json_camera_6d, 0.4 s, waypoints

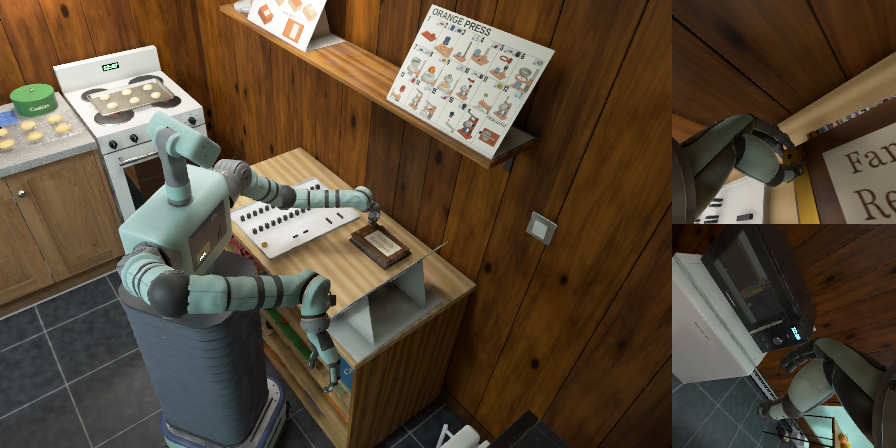R -34 340 1123, -26 84 48, 59 53 -61, 55, tips 13 6 105, 18 73 105, 4 74 106. L 151 -12 2053, -2 76 65, -51 55 -66, 18, tips 14 -23 105, 21 -55 105, 5 -52 106. Base. Camera 1391, 3 -76 -65
{"right": {"position": [-0.034, 0.340, 1.123], "rotation": [0.765, -0.123, 0.632, 0.588, 0.534, -0.607], "gripper": 0.055, "thumb": [0.013, 0.006, 0.105], "index": [0.018, 0.073, 0.105], "middle": [0.004, 0.074, 0.106]}, "left": {"position": [0.151, -0.012, 2.053], "rotation": [0.858, 0.349, -0.378, -0.514, 0.552, -0.656], "gripper": 0.018, "thumb": [0.014, -0.023, 0.105], "index": [0.021, -0.055, 0.105], "middle": [0.005, -0.052, 0.106]}, "base": [0.000, 0.000, 0.000]}

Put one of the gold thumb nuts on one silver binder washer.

{"right": {"position": [-0.032, 0.342, 1.123], "rotation": [0.764, -0.123, 0.633, 0.588, 0.535, -0.606], "gripper": 0.055, "thumb": [0.013, 0.006, 0.105], "index": [0.018, 0.073, 0.105], "middle": [0.004, 0.074, 0.106]}, "left": {"position": [0.152, -0.011, 2.054], "rotation": [0.856, 0.348, -0.383, -0.517, 0.549, -0.657], "gripper": 0.028, "thumb": [0.013, -0.017, 0.104], "index": [0.021, -0.061, 0.105], "middle": [0.005, -0.061, 0.105]}, "base": [0.000, 0.000, 0.000]}
